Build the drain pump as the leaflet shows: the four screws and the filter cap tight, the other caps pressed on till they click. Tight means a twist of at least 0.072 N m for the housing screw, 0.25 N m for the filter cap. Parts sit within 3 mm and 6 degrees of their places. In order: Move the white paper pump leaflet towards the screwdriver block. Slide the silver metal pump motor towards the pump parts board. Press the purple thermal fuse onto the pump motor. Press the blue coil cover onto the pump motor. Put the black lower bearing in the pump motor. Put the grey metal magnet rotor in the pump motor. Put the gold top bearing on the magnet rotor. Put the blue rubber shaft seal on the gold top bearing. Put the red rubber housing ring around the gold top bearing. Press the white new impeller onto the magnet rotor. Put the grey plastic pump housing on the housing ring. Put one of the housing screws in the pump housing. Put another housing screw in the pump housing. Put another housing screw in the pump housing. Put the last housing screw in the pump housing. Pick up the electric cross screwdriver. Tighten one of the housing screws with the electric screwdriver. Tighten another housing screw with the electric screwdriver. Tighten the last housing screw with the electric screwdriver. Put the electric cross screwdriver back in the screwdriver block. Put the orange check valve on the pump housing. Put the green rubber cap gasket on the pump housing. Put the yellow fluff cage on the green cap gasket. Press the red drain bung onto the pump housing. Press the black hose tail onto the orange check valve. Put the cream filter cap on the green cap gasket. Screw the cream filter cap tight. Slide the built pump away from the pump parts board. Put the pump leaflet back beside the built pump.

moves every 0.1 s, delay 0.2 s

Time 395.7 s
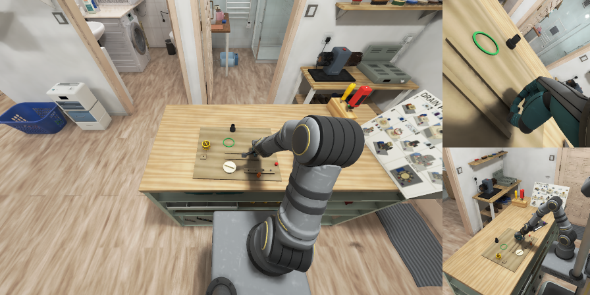C553 R542666364508600499503501600000t515533590i516544592m505537557e544555292 E500553

hold
hold
hold
R500500499
hold
R500500499
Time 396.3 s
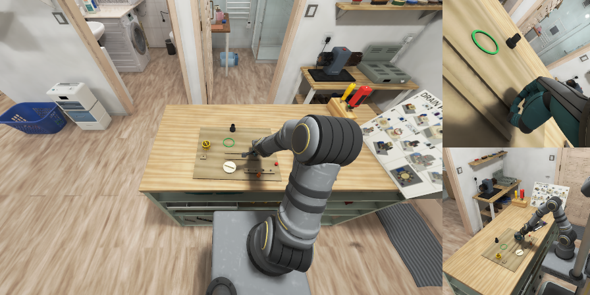C553 R542667365508600499503501600000t515533590i516544592m505537557e544556293 E500553

R501501499
hold
R501501500
hold
hold
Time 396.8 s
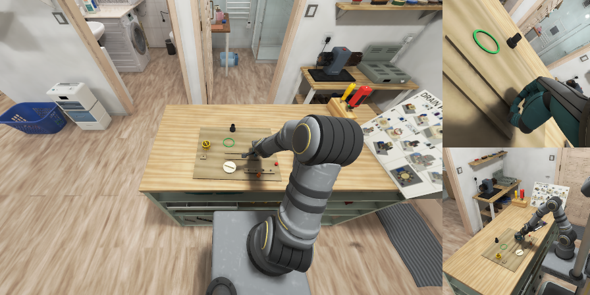C553 R542667364508600499502501600000t515533590i516544592m505537557e545556293 E500553

hold
Rt500501500i500499499
Rt501500500i500499500
Rt500499500i500501500
Rt500498500i500502500
Rt500497500i500503500
Rt500495500i499506500m500500501
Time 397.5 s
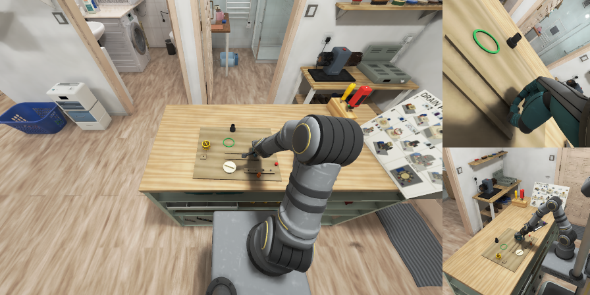C553 R542667364508600499503501600000t515532590i516544592m505537557e545556294 E500553

Rt500495500i499507500m500500502
Rm500501503
Rm500500502
Rm500500502
hold
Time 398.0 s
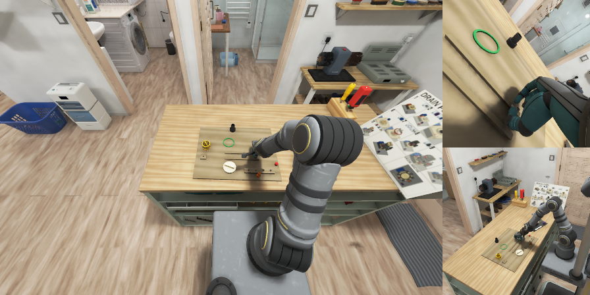C553 R542667364508600499503501600005t515527590i515552592m505537559e545556294 E500553

Rm500500502
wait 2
R501492500
R502485500500500502500
R503486500500500508500
R504492500500499515500
R506496500501499520500
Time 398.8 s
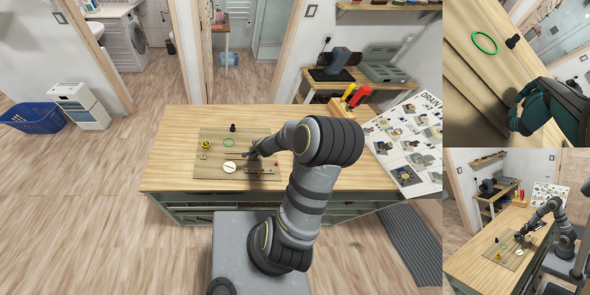C553 R542665364507600499503501600007t515526590i515553592m505537562e544555292 E500553

R506496501501499522500
R506495501502499523500
R506495502502499523500
R507495502502499523500
R507496501502499523500
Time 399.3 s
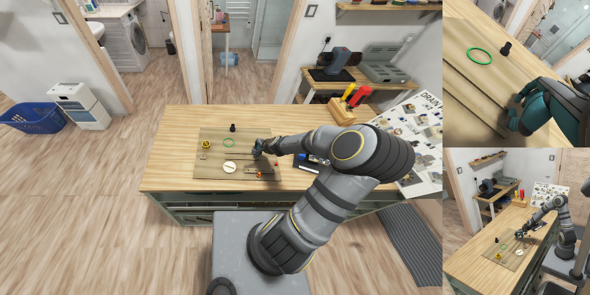C553 R543663364480598499501502600007t515526590i515553592m505537562e565559287 E500553

R506497500502499523500
R506498501502499523500
R506498501502499523500
R506498501502499523500
R506498500501499522500
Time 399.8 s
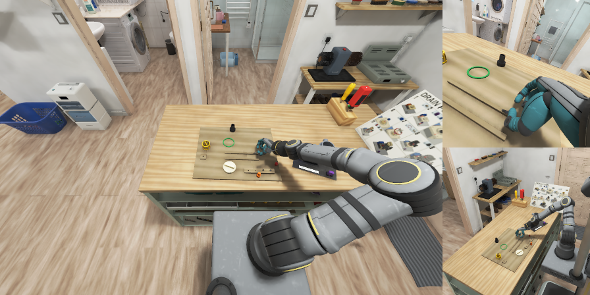C553 R544661364451587500500499600007t515526590i515553592m505537562e588574278 E500553

R505499500501499521500
R504500500501499518500
R503500501501500514500
R502500501500500509500
R501500501500500504500
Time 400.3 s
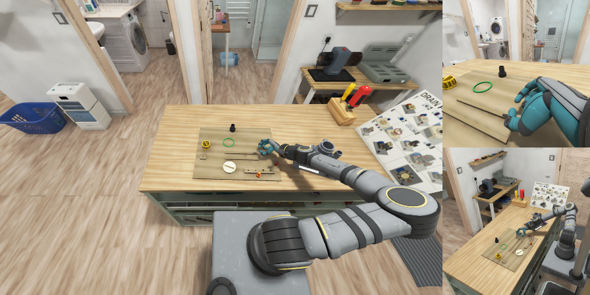C553 R546660364423564501499497600007t515526590i515553592m505537562e599592272 E500553

hold
hold
hold
Rt500497504i499503505
Rt500488511i498514512
Rt500476513i497527512
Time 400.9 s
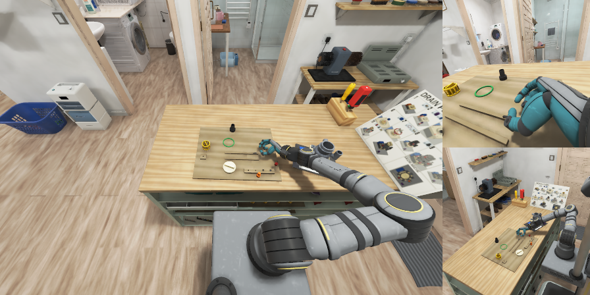C553 R546660365418558501499496600007t515526591i515553592m505537562e600596271 E500553

Rt499470508i499527506
Rt500477503i501520500
Rt498487499
Rt499495499
Rt499498499
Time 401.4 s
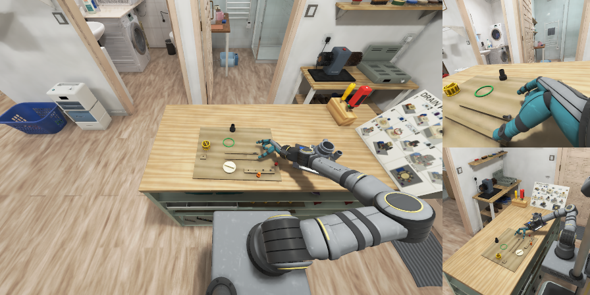C553 R546660365418558501499496600057t514493604i513587604m505537562e600596271 E500553

hold
Rt499508501i499496501
Rt500514501i500490501
Rt500515501i500488501
Rt500513500i500491499
Rt500513500i500491499
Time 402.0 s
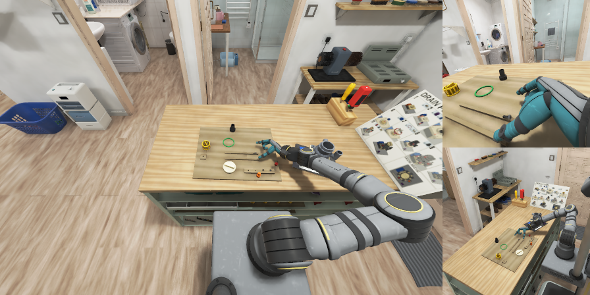C553 R546660365418558501499496600050t513497604i513582606m505537562e600596271 E500553

Rt500514500i500490500
Rt500512500i500488500
Rt500509500i500488500
Ri500490500
Rt500505499i500493499
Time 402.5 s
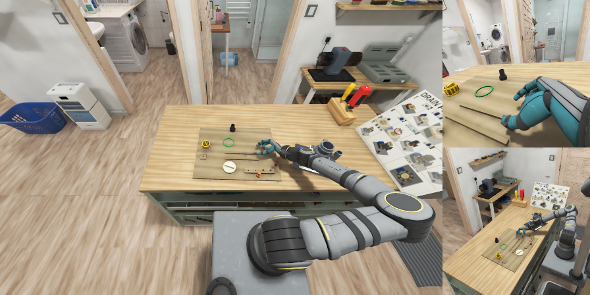C553 R546660365418558501499496600020t513518605i513565606m505537562e600596271 E500553

Rt500499500i500499500
Rt500500499i500498500
Rt501511497i502488497m500500499
Rt500503500i500498500m500500501
Rt500507499i500493498m500500499
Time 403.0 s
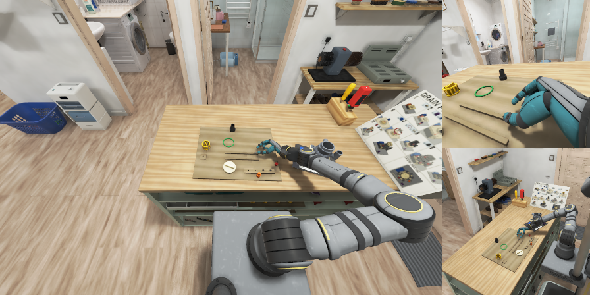C553 R546660365418558501499496600010t513523604i513554605m505537562e600596271 E500553

Rt499495501i498505501m500500501
Rt499497501i499504501
hold
Rt500499501
hold
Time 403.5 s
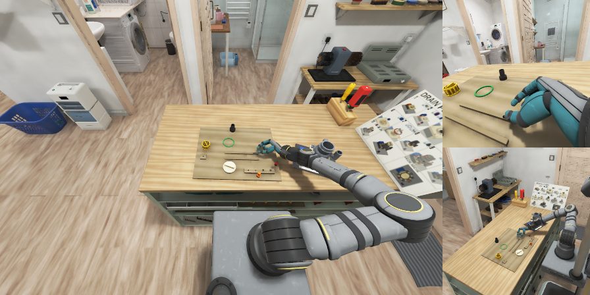C553 R546660365418558501499496600006t513526604i513552605m505537563e600596271 E500553

hold
R498504500
R497508500
R496511500
R496511501
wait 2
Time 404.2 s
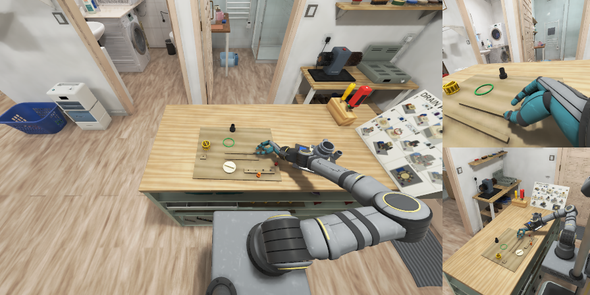C553 R545662364418558501499496600007t512525605i513553605m505537563e601597272 E500553

R500501500
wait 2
R499501500
R498502500
R498504500
R498505500
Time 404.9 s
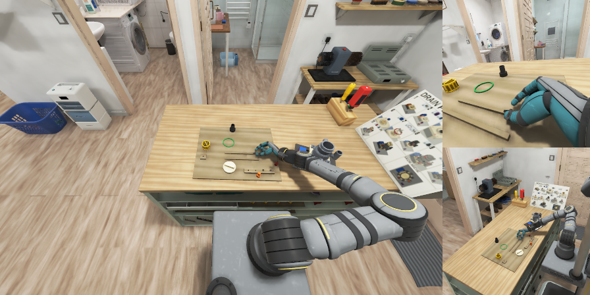C553 R544664364418558501499496600007t512525605i513553605m505537563e601599272 E500553

R499504500
R500503501
hold
hold
hold
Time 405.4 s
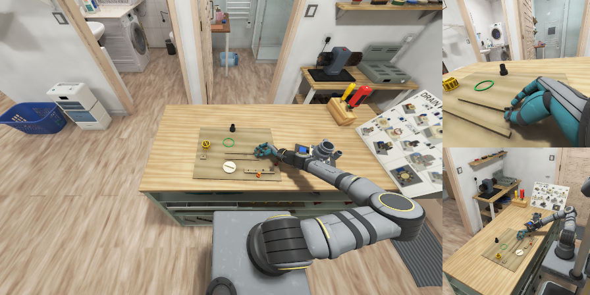C553 R544666364419558501499496600007t512525605i513553605m505537563e601600273 E500553

Rt500504500i500498500
Rt500506500i500495500
Rt500506500
Rt500506500i501495500
Rt500501499
Rt500503499i500497499m500500498
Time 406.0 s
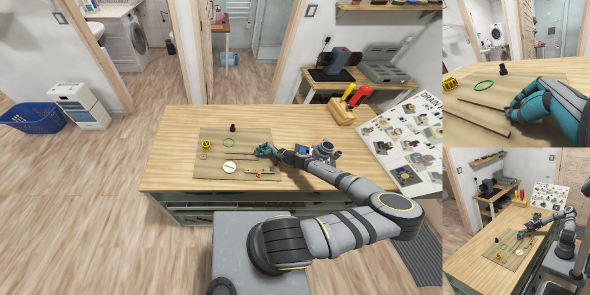C553 R544666364418558501499496600001t513530605i513550606m505537563e601601273 E500553

hold
Rt500504499i500498499m500500497
hold
hold
R500499500
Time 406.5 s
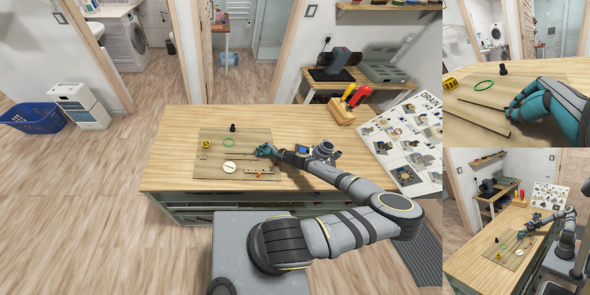C553 R544666364418558501499496600000t512530605i513548605m505537561e601601273 E500553

R500498500
hold
R500497500
R500497500
R500496500
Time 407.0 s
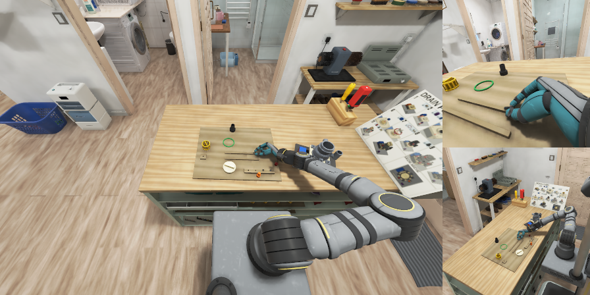C553 R544666364418558501499496600000t512530605i513549606m505537560e601600273 E500553

hold
hold
hold
R505490502
R510482503499501499500
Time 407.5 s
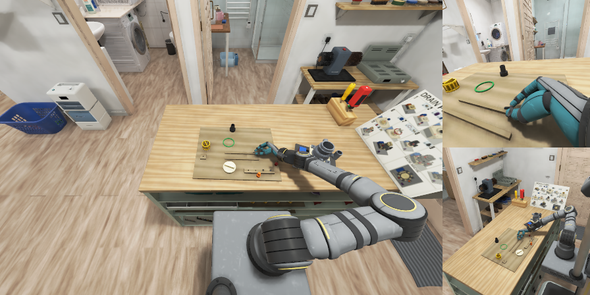C553 R544664364418558501499496600000t512530605i513549606m505537560e601599272 E500553

R514480504497504495500
R516484504495508490500
R520488504493512487500
R524489505493513485500
R528490506492514484500
